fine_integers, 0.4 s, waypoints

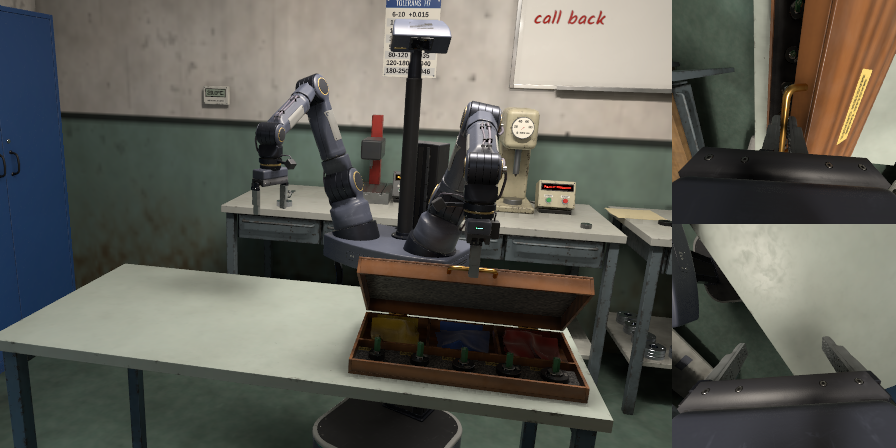R 394 -241 265, 0 0 -100, 100 0 0, 108. L 515 465 252, 3 2 -100, -91 -42 -4, 10. Base. Camera 1637 886 636, -79 -56 -24, -58 81 3
39419,-24069,26534,22222,22183,28,10752,51529,46475,25222,-26230,16693,-252,991,0,0,0

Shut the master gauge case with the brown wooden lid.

39419,-24052,26538,22220,22183,9,10752,54177,47563,21526,-26332,16904,-170,0,-2,-2,0
